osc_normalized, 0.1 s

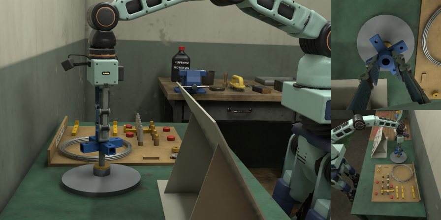R 683 181 986, 0 0 -100, 23 -97 0, 30. Base. Camera 640 1147 1249, -12 -97 -21, -99 11 4

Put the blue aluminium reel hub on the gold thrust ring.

[0.002, 0.001, -0.015, 0.000, 0.000, 0.000, 0.70, 0.000, 0.000, 0.000]
